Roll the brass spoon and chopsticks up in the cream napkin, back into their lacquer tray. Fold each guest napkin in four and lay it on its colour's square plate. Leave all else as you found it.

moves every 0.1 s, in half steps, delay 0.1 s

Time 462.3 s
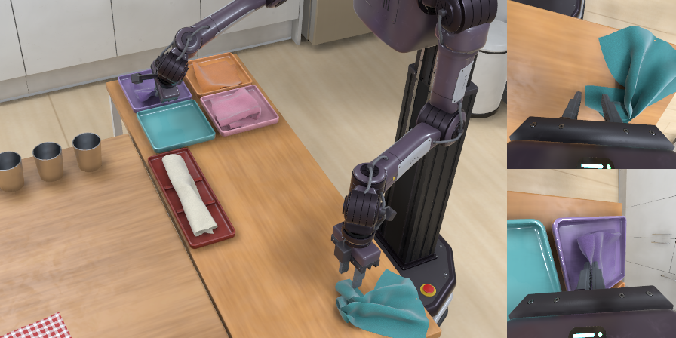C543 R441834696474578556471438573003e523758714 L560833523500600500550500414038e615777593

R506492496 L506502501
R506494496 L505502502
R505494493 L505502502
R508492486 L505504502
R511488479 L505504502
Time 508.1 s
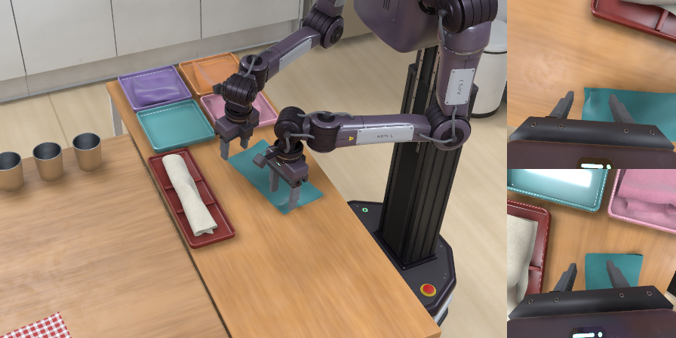C543 R496831628492599510574499567057e556776693 L526830582495600492445504583066e618777589

R518490493500468504500 L505478483496502505500
R518492495503468503505 L505480483495502507500
R518494493503468503500 L508480482496502505500
R521496492501468503500 L511478481496502505500
R521496492502468501500 L509478480496502505500
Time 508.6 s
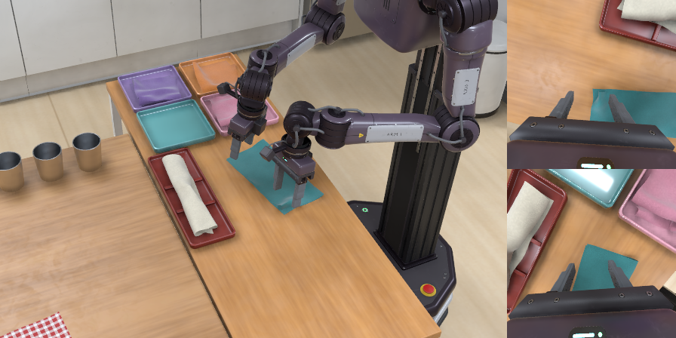C543 R501828626485599507550502587062e557776697 L527824577490599488446505584066e622777588

R521496492504468502505 L507480479496502505500
R522496490503468503500 L508482477496502505500
R522498490501468503500 L508482477496502505500
R522500490500468500500 L510480478496502505500
R523502488501468498500 L511480479e515498500
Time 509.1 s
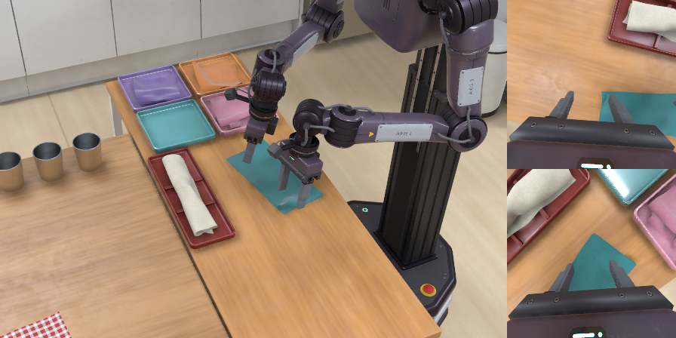C543 R507828623481598504521500598067e557776699 L529819571485598485448505585066e626776587

R523504488502468496500 L514482478498502504500e513498506
R522506485502468495504 L514482478498502504500e510498513
R522510485502468495500 L511482479
R522510485502468495500 L511482479499502502500
R521512487501470494497 L512482477498502504500
